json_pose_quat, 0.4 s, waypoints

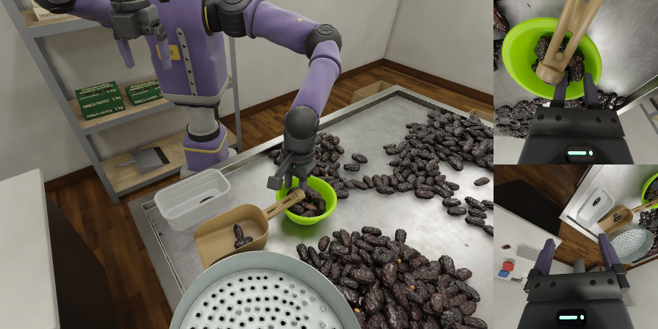R 323 57 342, 0 0 -100, 0 100 0, 68. L 337 358 63, 1 1 -100, -50 -87 -1, 25. Camera 792 362 536, -72 -19 -66, -21 98 -4
{"right": {"position": [0.323, 0.057, 0.342], "rotation": [0.001, 0.000, -1.000, 0.001], "gripper": 0.068}, "left": {"position": [0.337, 0.358, 0.063], "rotation": [0.004, -0.966, 0.257, -0.002], "gripper": 0.025}}

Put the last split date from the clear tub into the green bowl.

{"right": {"rotation": [0.001, 0.000, -1.000, 0.000]}, "left": {"position": [0.340, 0.337, 0.120], "rotation": [0.001, -0.967, 0.257, 0.000], "gripper": 0.028}}
